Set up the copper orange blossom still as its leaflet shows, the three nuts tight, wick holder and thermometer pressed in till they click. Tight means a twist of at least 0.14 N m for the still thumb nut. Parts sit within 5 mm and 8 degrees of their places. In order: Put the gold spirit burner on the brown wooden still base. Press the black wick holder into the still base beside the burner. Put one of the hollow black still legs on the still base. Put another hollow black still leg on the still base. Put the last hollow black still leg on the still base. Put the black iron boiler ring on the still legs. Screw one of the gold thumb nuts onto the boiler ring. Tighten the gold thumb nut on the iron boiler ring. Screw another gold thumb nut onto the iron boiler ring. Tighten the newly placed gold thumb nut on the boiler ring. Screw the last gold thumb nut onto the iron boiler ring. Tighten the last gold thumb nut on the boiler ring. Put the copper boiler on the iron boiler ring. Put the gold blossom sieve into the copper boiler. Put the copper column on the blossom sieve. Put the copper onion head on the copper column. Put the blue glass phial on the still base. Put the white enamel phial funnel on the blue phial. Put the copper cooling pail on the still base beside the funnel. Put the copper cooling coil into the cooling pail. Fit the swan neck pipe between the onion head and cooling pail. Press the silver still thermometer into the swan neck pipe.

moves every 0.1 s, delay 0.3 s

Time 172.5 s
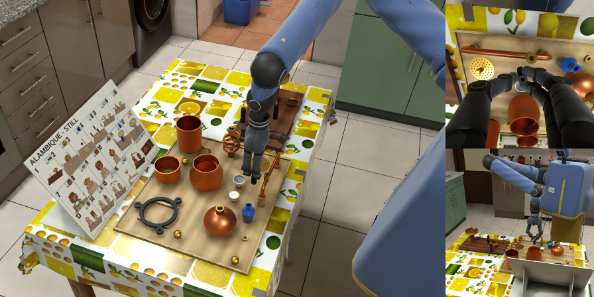C542 R527737490500600499465499406003t500487676i515514678m485510677e594605562

R499464499e512476495
R501467502t500509496
R503473507
R505481516
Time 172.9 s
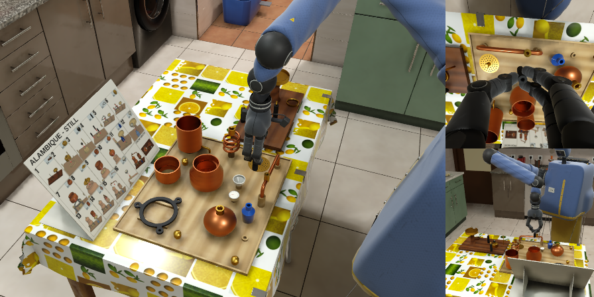C542 R527720490500600499465499406001t500487676i515513678m485510677e599596561

R506490528
R508497537e528501514
R509500540
R509500541
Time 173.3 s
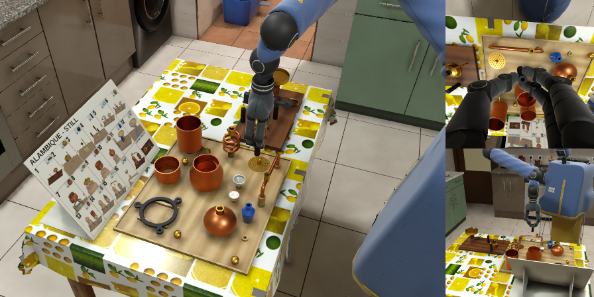C542 R529709496500600499465499406001t500487676i515513678m485509677e606589562

R509499541
R510499541e528503512
R509498540e527502510
R509497540e526504509
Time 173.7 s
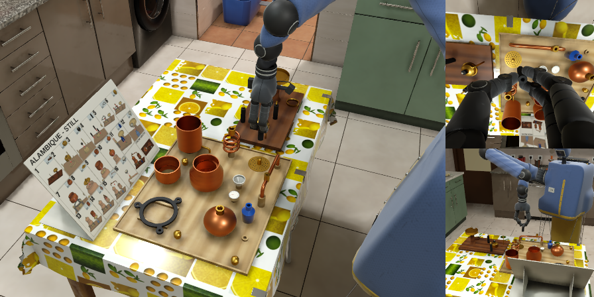C542 R533710514500600499465499406001t500487676i515513678m485509677e619590568

R510498539e525505509
R510499537e522505508
R508500533e519505507
R507503526
